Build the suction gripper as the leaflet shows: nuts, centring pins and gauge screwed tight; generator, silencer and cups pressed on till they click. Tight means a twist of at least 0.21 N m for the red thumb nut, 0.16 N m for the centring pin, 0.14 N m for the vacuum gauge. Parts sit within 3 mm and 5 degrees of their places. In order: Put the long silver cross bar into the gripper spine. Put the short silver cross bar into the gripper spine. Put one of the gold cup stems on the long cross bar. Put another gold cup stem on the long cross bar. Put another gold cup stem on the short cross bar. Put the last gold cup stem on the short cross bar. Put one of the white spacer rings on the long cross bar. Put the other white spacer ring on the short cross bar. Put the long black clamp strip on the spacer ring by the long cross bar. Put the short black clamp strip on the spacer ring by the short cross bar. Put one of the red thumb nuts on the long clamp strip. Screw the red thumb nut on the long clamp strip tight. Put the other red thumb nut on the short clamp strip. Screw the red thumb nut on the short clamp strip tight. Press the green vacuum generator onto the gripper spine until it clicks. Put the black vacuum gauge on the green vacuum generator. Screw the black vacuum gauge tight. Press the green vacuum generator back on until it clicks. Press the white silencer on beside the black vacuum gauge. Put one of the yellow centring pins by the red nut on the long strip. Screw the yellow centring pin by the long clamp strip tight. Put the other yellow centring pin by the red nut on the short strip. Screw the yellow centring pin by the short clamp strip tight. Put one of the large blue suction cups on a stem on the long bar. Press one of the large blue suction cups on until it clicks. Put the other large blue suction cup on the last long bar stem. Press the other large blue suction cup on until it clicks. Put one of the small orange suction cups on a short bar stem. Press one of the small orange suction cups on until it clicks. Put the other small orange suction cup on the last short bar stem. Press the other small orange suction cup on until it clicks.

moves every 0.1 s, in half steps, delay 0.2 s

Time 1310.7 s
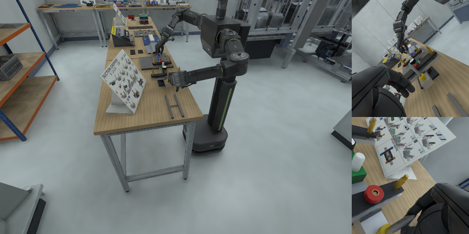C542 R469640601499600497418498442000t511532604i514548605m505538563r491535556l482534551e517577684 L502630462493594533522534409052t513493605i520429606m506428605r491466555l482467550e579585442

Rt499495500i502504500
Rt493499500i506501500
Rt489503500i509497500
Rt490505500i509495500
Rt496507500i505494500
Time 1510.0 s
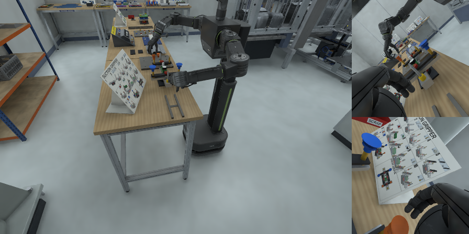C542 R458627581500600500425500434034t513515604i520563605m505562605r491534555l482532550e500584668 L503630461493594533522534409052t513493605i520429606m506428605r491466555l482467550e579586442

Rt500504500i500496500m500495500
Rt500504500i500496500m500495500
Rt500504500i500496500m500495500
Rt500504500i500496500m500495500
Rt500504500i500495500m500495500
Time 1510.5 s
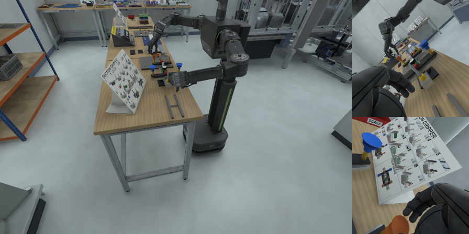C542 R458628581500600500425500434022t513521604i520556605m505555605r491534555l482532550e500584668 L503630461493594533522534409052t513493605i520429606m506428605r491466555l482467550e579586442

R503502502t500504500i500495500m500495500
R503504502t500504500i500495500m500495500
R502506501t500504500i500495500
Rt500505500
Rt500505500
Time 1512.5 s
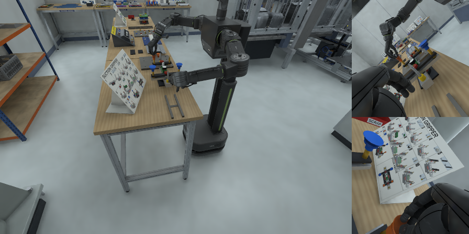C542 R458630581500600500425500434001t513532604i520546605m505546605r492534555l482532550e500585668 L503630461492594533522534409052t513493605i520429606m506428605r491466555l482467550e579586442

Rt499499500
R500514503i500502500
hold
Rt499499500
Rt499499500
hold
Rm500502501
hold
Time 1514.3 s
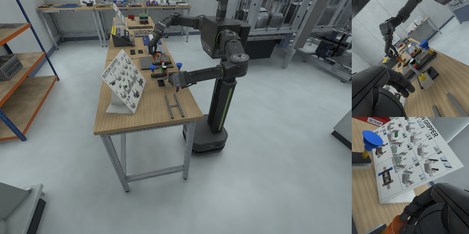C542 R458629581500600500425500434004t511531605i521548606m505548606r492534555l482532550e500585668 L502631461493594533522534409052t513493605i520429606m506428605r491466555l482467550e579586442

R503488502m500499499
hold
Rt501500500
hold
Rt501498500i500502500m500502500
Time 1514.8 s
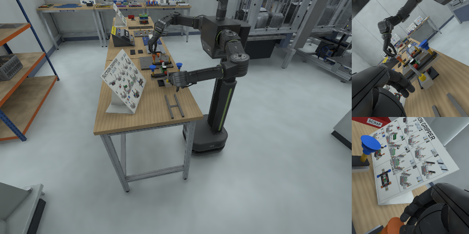C542 R458626581500600500425500434002t512532604i520547605m505547605r492534555l482532550e500584668 L503630461492594533522534409052t513493605i520429606m506428605r491466555l482467550e579586442

R500496510t500492500i500508500m500507500
R496492525500498500500t500487500i500513500m500513500
R492488547500496500500t500483500i500517500m500517500
R490488567499494502500t500483500i500516500m500516500
R487490588499494502500m500511500
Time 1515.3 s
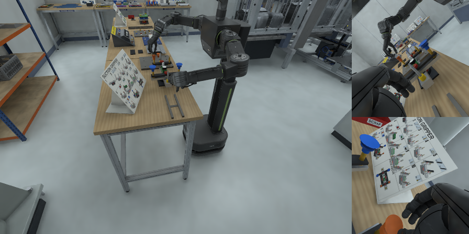C542 R457625584500600500426500433025t513521604i520558605m505559605r492534555l482532550e502584671 L503630461493594533522534409052t513493605i520429606m506428605r491466555l482467550e579586442

R484496601500492500500
R487502610500492500500
R490510613500492500500
R495518614502494501500
R499524614502494501500
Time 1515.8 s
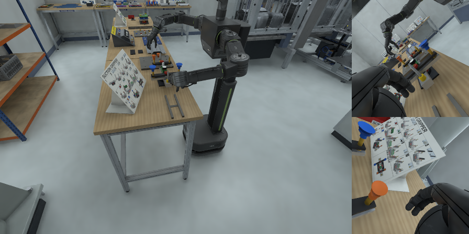C542 R454624605500600499429499429047t513509604i520569605m505569605r492534555l482532550e515584682 L503630461493594533522534409052t513493605i520429606m506428605r491466555l482467550e579586442

R502530617502494501500
R504532615500494500500
R506534615501494498500
R506536615501494498500
R508538616501492498500
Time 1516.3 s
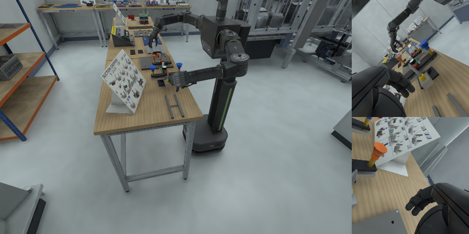C542 R454631630499600499433499426048t513509604i520569605m505569605r492534555l482532550e529584691 L503630461492594533522534409052t513493605i520429606m506428605r491466555l482467550e579586442

R508542616500492500500
R512546614500492500500
R514550608502494501500
R514554598502494501500
R511558588502494501500
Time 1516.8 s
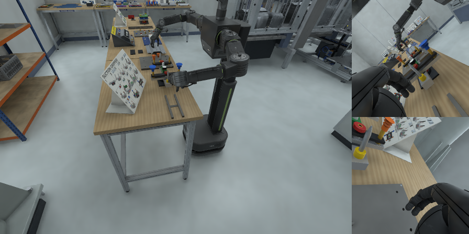C542 R456640654500600499437499422048t513509604i520569605m505569605r492534555l482532550e539583694 L503630461493594533522534409052t513493605i520429606m506428605r491466555l482467550e579586442

R508564573
R507568558500496500500
R507564540
R506552529503498500500
R504534515503498500500
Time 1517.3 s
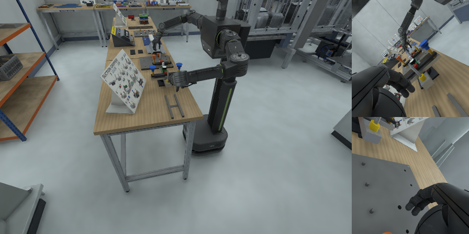C542 R457654670500600499440499420048t513509604i520569605m505569605r492534555l482532550e538585694 L503630462493594533522534409052t513493605i520429606m506428605r491466555l482467550e579586442

hold
hold
hold
hold
hold
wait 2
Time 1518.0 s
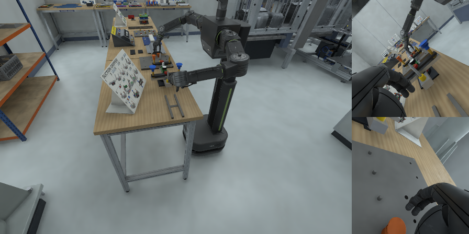C542 R458658672500600500441500420048t513509604i520569605m505569605r492534555l482532550e537586694 L503630461493594533522534409052t513493605i520429606m506428605r491466555l482467550e579586442

hold
R503502500
R504506498
R504512498
R503516500
R502522501
R503526502
R504528501
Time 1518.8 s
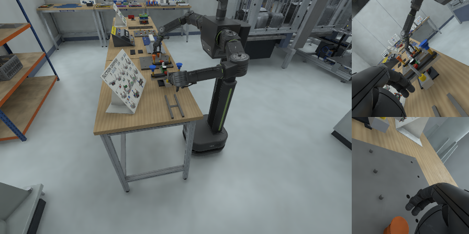C542 R458661671500600500441500420048t513509604i520569605m505569605r492534555l482532550e536586693 L503630461493594533522534409052t513493605i520429606m506428605r491466555l482467550e579586442

R503528500
R503526500
R503524500
R503518500
R503512500
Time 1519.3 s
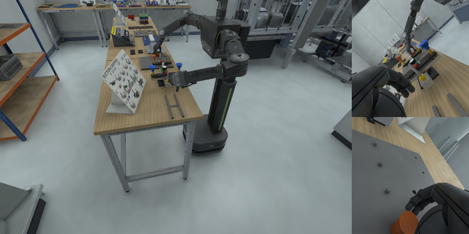C542 R458667672500600500441500420048t513509604i520569605m505569605r492534555l482532550e534588693 L503630461493594533522534409052t513493605i520429606m506428605r491466555l482467550e579586442

hold
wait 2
Rt500504500i500497500m500497500
Rt500506500i500495500m500495500
hold
Rt500505500i500495500m500495500
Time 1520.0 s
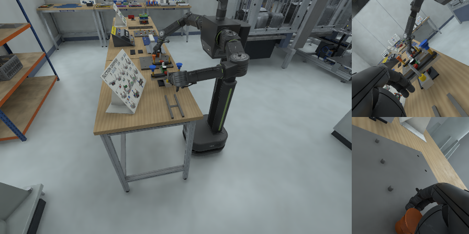C542 R458669671500600500441500420043t513512604i520567605m505567605r492534555l482532550e534588692 L503630461493594533522534409052t513493605i520429606m506428605r491466555l482467550e579586442

Rt500504500i500496500m500495500
Rt500504500i500496500m500495500
Rt500504500i500496500m500495500
Rt500504500i500496500m500495500
Rt500504500i500496500m500495500
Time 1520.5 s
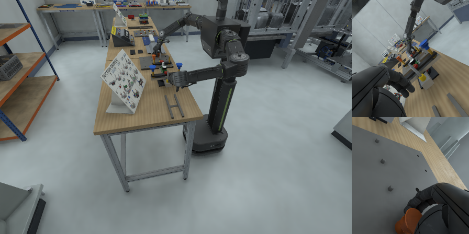C542 R458669671500600500441500420029t513518604i520560605m505560605r492534555l482532550e534588692 L503630461493594533522534409052t513493605i520429606m506428605r491466555l482467550e579586442

Rt500504500i500496500m500495500
Rt500504500i500496500m500495500
Rt500504500i500496500m500495500
Rt500504500i500496500m500495500
Rt500502500i500496500m500497500
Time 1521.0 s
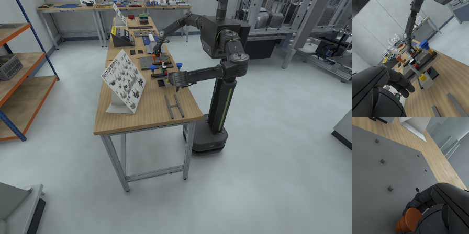C542 R458669671500600500441500420017t513523604i520554605m505552605r492534555l482532550e534588692 L503630461493594533522534409052t513493605i520429606m506428605r491466555l482467550e579586442

Rt500499500i500496500m500501500
Rt500502499i500500499m500499499
Rt500509498i500498499m500496498l500501499
Rt501516495i499496498m500493497r500500497l501500498
Rt501511497i499497499m500495498
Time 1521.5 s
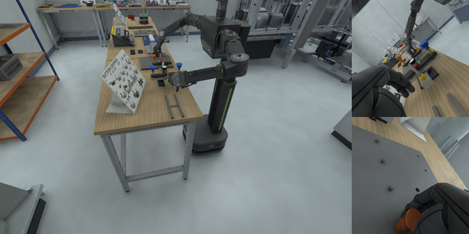C542 R458669671500600500441500420015t513524604i520552605m505551605r492534555l482533550e534588692 L503630461493594533522534409052t513493605i520429606m506428605r491466555l482467550e579586442

Rt501510497i499495499m500493498l501500498
Rt500510497m499493497r500500498l500500498
Rt500511497r500500498
Rm499493497r500500498l500500498
Ri499495498r500500498
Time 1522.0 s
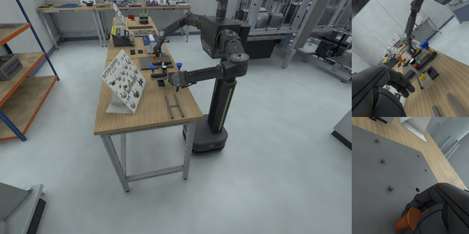C542 R458669671500600500441500420013t513525604i520551605m505551605r492534552l482533547e534588692 L503630461493594533522534409052t513493605i520429606m506428605r491466555l482467550e579586442

hold
Rr500500498l500501498
hold
hold
hold
R503494500r500501499l500501499
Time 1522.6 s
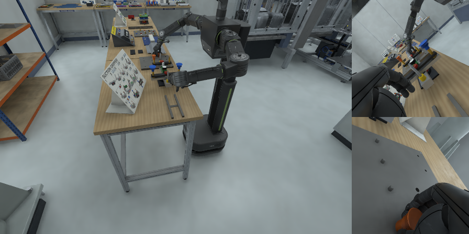C542 R458669671500600500441500420013t513525604i520551605m505551605r492533549l482534544e534588692 L503630461493594533522534409052t513493605i520429606m506428605r491466555l482467550e579586442

R503492500
R501488498
R501484498
R501480498r500501499
R503474500
R503470500
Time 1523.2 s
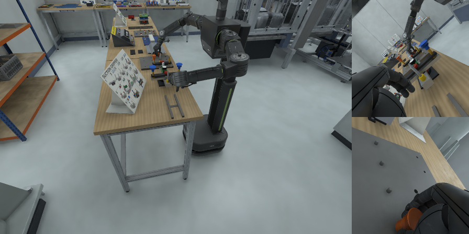C542 R458667671500600500441500420013t513525604i520551605m505551605r492534548l482535543e535587693 L503630461493594533522534409052t513493605i520429606m506428605r491466555l482467550e579586442

R503466500
R503466500
R502468501
R502472501
R502482501
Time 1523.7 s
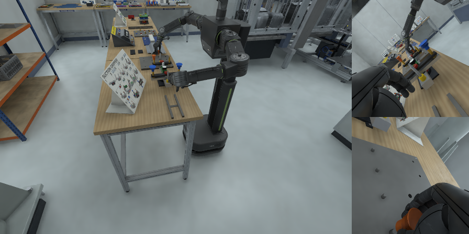C542 R458660671500600500441500420013t513525604i520551605m505550605r492535547l482535543e537586694 L503630461493594533522534409052t513493605i520429606m506428605r491466555l482467550e579586442

R503490500
hold
hold
hold
R503486500
R502472497
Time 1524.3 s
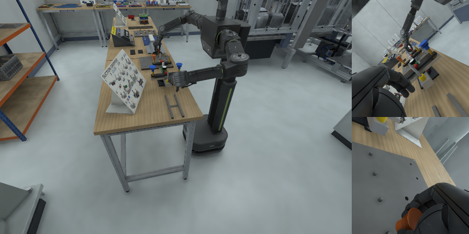C542 R458658671500600500441500420013t513525604i520551605m505550605r492535547l482535543e538585694 L503630461493594533522534409052t513493605i520429606m506428605r491466555l482467550e579586442

R504452491499498502500
R508438483499496502500
R512428474497494500500
R516426465498492499500
R522430451498490499500t499513496m500492497r499501500
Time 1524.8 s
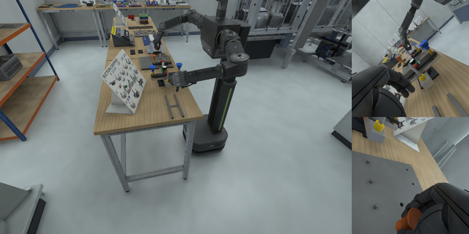C542 R459648669499600500442499419013t513525604i520551605m505550605r492535547l482535543e541583695 L503630462493594533522534409052t513493605i520429606m506428605r491466555l482467550e579586442

R526436442500490500500t500515495i499494498
R528442429500486500500m500491496
R532448421500484500500
R534454411498482499500
R538460406498482499500
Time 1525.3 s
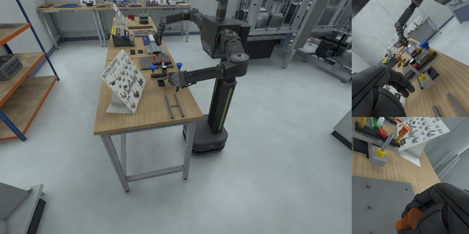C542 R464634656499600500449500414012t513526604i520551605m505551605r491536547l482535543e545581696 L503630461493594533522534409052t513493605i520429606m506428605r491466555l482467550e579586442

R538468406498482499500
R538474409500482500500
R539482412499480502500
R542486411498478503500
R543488410496476505500t500512497i499495499m500492496
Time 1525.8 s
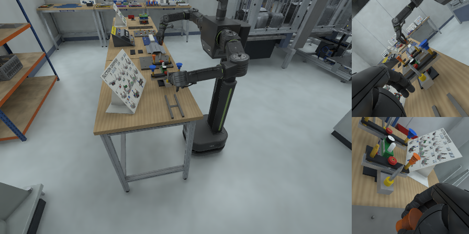C542 R472628636499600500461500408012t513526604i520551605m505551605r491536547l482535543e543581695 L503630461493594533522534409052t513493605i520429606m506428605r491466555l482467550e579586442

R542490407497476508500t501514496m500491496
R541492408497478508500t501515495i499494498
R540494407497480508500t501513496i500496498m499492496
R538494409496486505500t501515496i499495498m499491496
R537496410498490503500t501513496i499496499m499492496
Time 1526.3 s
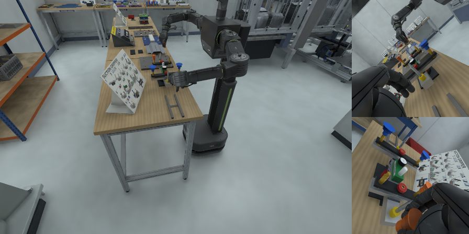C542 R480626616495600498477497403012t513526604i520550605m506550605r491536547l482535543e536583693 L503630461493594533522534409052t513493605i520429606m506428605r491466555l482467550e579586442

R536504412t500511497i499497499e441514476
R534512415t500510497m500493497e437512470
R529522422t500511497
R526528432t500513496i500495499m500492496
R521526448t501515496m499491496
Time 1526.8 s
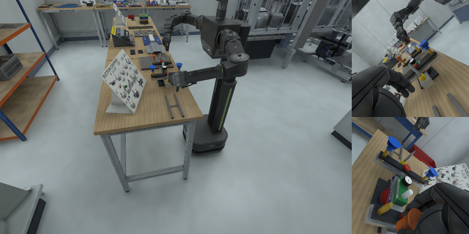C542 R487628597493600498482497402012t513526604i519551605m506551605r491536547l482535543e524586688 L503630461493594533522534409052t513493605i520429606m506428605r491466555l482467550e579586442

R519520462t501515495i499494498
R513512480m499490495
Rt500512496i499496498m500491496
Rt500510497i499497499m500492497
hold
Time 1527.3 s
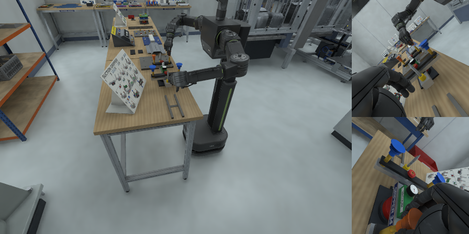C542 R490632589493600497482496402012t513526604i520550605m505550605r491536547l482535543e517589684 L503630461493594533522534409052t513493605i520429606m506428605r491466555l482467550e579586442

hold
hold
hold
R500500503
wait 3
R502502501
R502502501499500502500
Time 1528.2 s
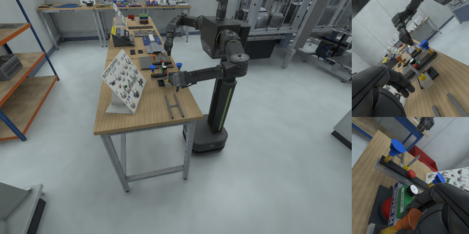C542 R490632589493600497482496402012t513526604i519551605m506551605r491536547l482535543e517589684 L503630461493594533522534409052t513493605i520429606m506428605r491466555l482467550e579586442

R502504501
R502504501498500503500
R502506501498500503500
R503506500498500503500
R503506500
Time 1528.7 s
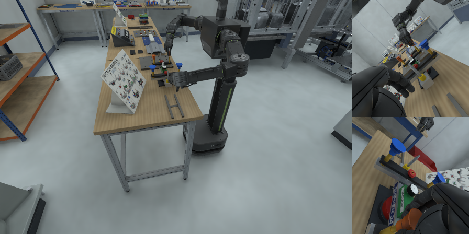C542 R490633589492600496482495402012t513526604i519551605m506551605r491536547l482535543e518589684 L503630461493594533522534409052t513493605i520429606m506428605r491466555l482467550e579586442

R503506500499500502500
hold
hold
hold
hold
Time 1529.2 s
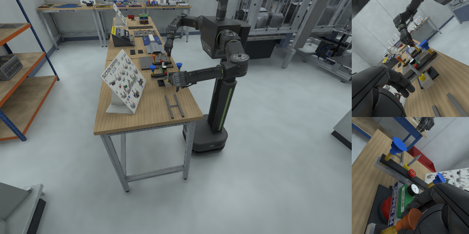C542 R490634588491599495482494402012t513526604i519551605m506551605r491536547l482535543e518589684 L503630461493594533522534409052t513493605i520429606m506428605r491466555l482467550e579586442

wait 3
R503500502
R503502502
hold
R502502501
R502502501t501510497i500497499m499491495
R502504501
R502504501
R502504501
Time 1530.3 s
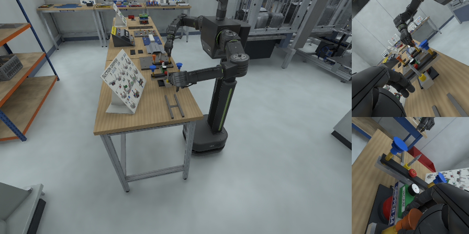C542 R490635588491599495482494402012t513525604i520551605m505550605r491536547l482535543e518590684 L503630461493594533522534409052t513493605i520429606m506428605r491466555l482467550e579586442

R502504501m500493497
hold
Rt500512497
Rt500513496i499497499m499492496
R502500501t500516495i499496499m499491496
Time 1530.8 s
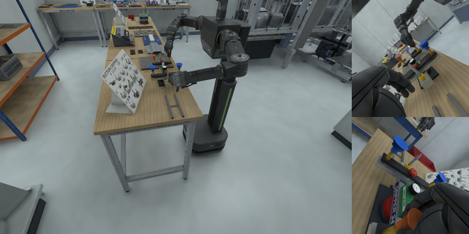C542 R490635588491599495482494402012t514525604i520550605m505550605r491536547l482535543e518590684 L503630461493594533522534409052t513493605i520429606m506428605r491466555l482467550e579586442

hold
hold
Rt500515495
hold
hold
Rt499512496m500492496
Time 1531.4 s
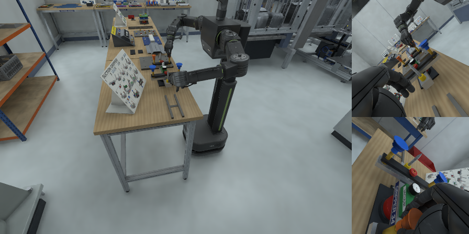C542 R490635588491599495482494402011t514526604i520550605m504550605r491536547l482535543e518590684 L503630461493594533522534409052t513493605i520429606m506428605r491466555l482467550e579586442

R502502501t499515495i499495498m500490495
R502504501t499513496i500496499m500491496
R500504503t499511497i500497499m500492496
R500506503t499513496i500497499
R502506501t499515496i499496499m500491496
R502506501t500517494i499495498m500490495
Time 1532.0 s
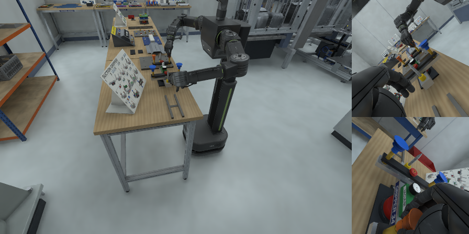C542 R490636588491599495482494402012t513526604i520550605m505550604r491536547l482535543e518590684 L503630461492594533522534409052t513493605i520429606m506428605r491466555l482467550e579586442

R502506501
hold
Rt500516495
hold
hold
R500502500t500508498i500498500m500495498
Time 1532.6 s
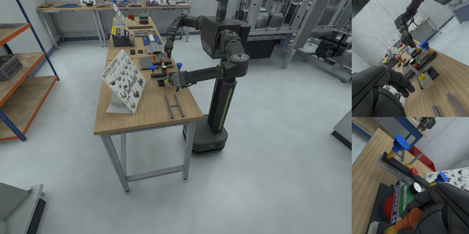C542 R490636588491599496482494402011t513526604i520550604m505550604r491536547l482535543e518590684 L503630461492594533522534409052t513493605i520429606m506428605r491466555l482467550e579586442

Rt500501500i500501500m500500501
R502500501t500499500m500501500
Rt500499500i500502500m500502500
R500498503t500498499i500502500m500502499
Rt500498500i500503500m500503500
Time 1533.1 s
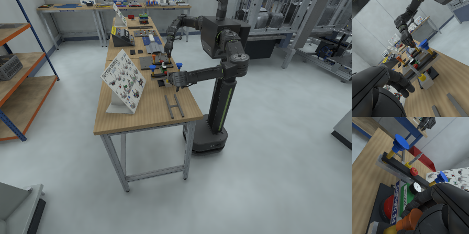C542 R490636588491599496482494402015t513524604i520551604m505552605r491536547l482535543e518590684 L503630461493594533522534409052t513493605i520429606m506428605r491466555l482467550e579586442

R502498501t500491499i500509500m500510500r500500501l500500501
Rt500487501i500515501m500515501r500498505l500498505
Rt500488500i500514501m500514500r500499504l500499504
Rl500499502
Ri500504500r500500502l501499502
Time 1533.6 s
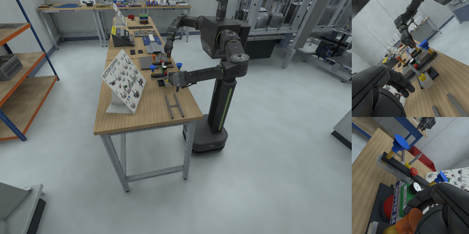C542 R490636588491599495482494402041t513512605i520565605m505566605r491534551l482533547e518590684 L503630461493594533522534409052t513493605i520429606m506428605r491466555l482467550e579586442

Rm500501500l501499502
R502496501
R500492503r500500502l500500501
R502486504501500498500l500500501
R502482504502500494500
R503476502503500492500r500500501
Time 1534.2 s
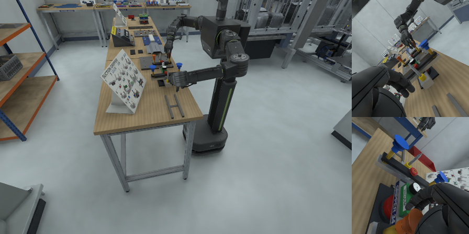C542 R490636588491599495482494402047t513509604i520569605m505569605r491534554l482532549e518590684 L503630461493594533522534409052t513493605i520429606m506428605r491466555l482467550e579586442

R502472501504500491500
R500470503504500491500
R500470503503500492500
R500474503502500494500
R502478501504500495500
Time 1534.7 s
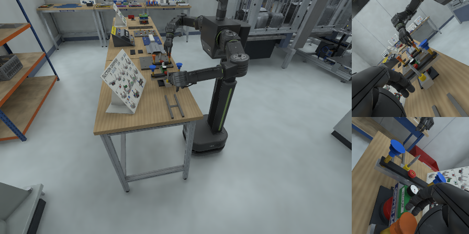C542 R490630589497600498481498402047t513509604i520569605m505569605r491534555l482532550e516588683 L503630461493594533522534409052t513493605i520429606m506428605r491466555l482467550e579586442

R502486501
hold
hold
hold
Rt500503500i500497500m500498500
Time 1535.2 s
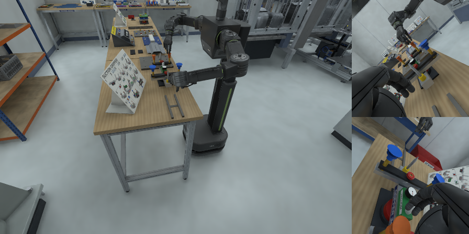C542 R490627589500600500481500402047t513509604i520569605m505569605r491534555l482532550e515587683 L503630461493594533522534409052t513493605i520429606m506428605r491466555l482467550e579586442

R500500500t500506500i500495500m500495500
Ri500495500
Rt500505500i500495500m500495500
R500500500t500504500i500495500m500495500
R502502501i500495500
Rt499503500i500495500m500496500
Rt499503500i500495500m500496500
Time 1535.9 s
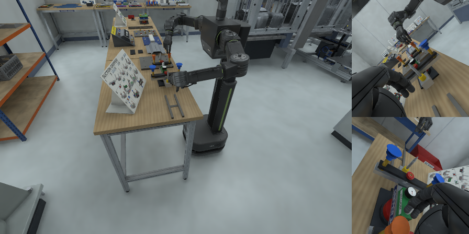C542 R489627589500600500481500402033t513516604i520561605m505562605r491534555l482532550e515588682 L503630461493594533522534409052t513493605i520429606m506428605r491466555l482467550e579586442

Rt500503500i500495500m500496500
Rt500504500i500495500m500496500
Rt500504500i500495500m500496500
Rt500504500i500494500m500496500
R502500501t500504500i500494500m500496500
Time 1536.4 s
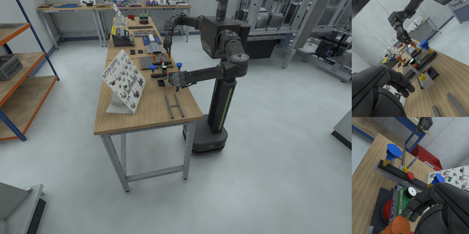C542 R489627589500600500481500402022t513520604i520554605m505556605r491534555l482532550e515588682 L503630461493594533522534409052t513493605i520429606m506428605r491466555l482467550e579586442

R502502501t500504500i500495500m500496500
R502504501t500504500m500496500
R502504501t500504500m500496500
R502504501t500504500m500496500
Rt500504500
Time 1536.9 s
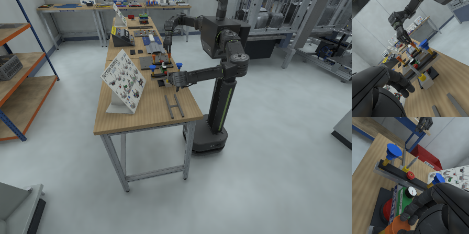C542 R489628588500600500481500402010t513526604i520547606m505550605r491534555l482532550e515588682 L503630461493594533522534409052t513493605i520429606m506428605r491466555l482467550e579586442

Rt500504500
Rt500504499i499498499m500498499
Rt501509497i499495498m500495498r500500499l500501499
Rt501514494i498492497m500493497r500500498l501500498
R500504503t501514494i498493497m500493497l501500498
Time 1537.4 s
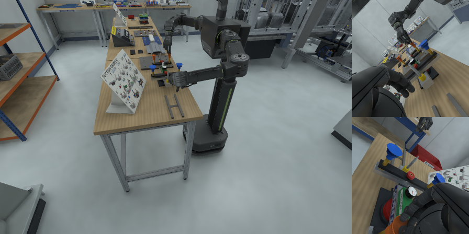C542 R489628588500600500481500402001t513532604i520546605m505546605r491534555l482532550e515588682 L503630461492594533522534409052t513493605i520429606m506428605r491466555l482467550e579586442

R500506503r500500498l501500498
R502508501t501509496r500500498l501500498
R502510501t500493502i501504501m500504502r500500502l500500501
R500510503t500496501i501503501m500503501l500500503
Rt501503499i500499500m499500500r500500501l500500502
